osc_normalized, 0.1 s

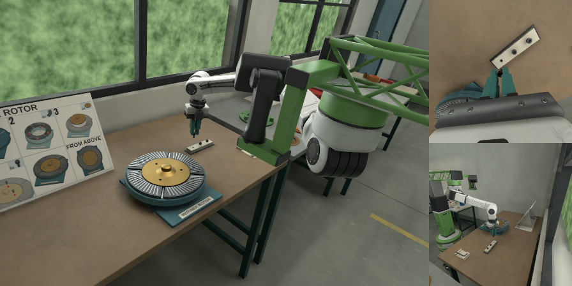R 956 -177 102, 0 0 -100, -48 -88 0, 12. Base. Camera 169 664 700, 54 -68 -49, -73 -67 13

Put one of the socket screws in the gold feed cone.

[-0.017, 0.075, 0.052, -0.001, -0.003, 0.076, 0.84, 0.000, 0.000, 0.000]
